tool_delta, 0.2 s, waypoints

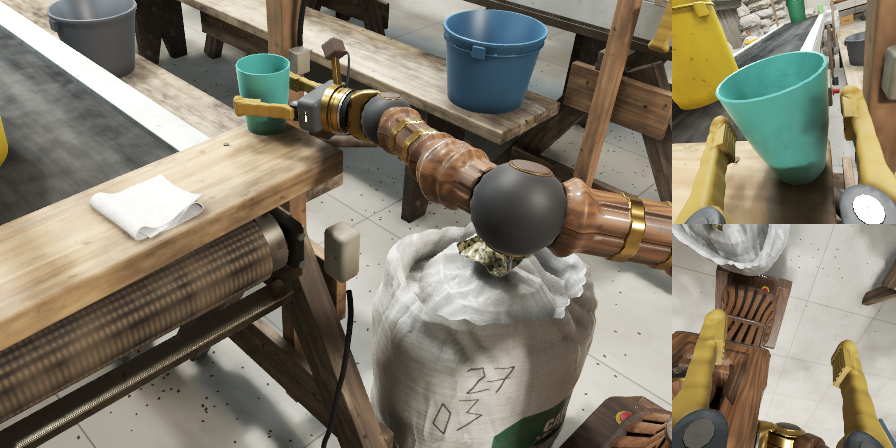R 556 387 1062, 0 100 0, 74 0 68, 100. L -101 436 938, -84 6 54, 54 0 84, 100. Camera 1344, 1 59 81, 100 -1 0

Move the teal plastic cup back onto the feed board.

R500499499500500500500 L498502501500499500500
